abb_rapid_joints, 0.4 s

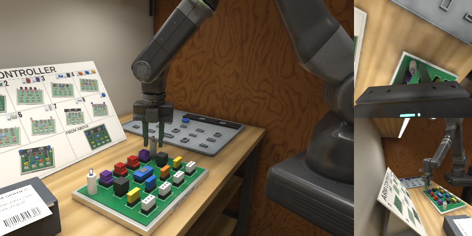R joints -38 47 93 0 39 79, 473 243 62, 0 0 -100, -65 -76 0, 32. Torso joints 486. Base. Camera -105 638 375, 73 -61 -32, -63 -78 4
MoveAbsJ [-38.4,47.1,93.3,-0.2,39.3,79.0], vmax, fine, tool0;
g_MoveTo 31.9;
Set_torso [486.2];
Set_base [0.0,0.0,0.0];

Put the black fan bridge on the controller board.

MoveAbsJ [-32.5,43.4,94.1,-0.2,42.4,66.1], vmax, fine, tool0;
g_MoveTo 19.9;
Set_base [0.0,0.1,0.0];
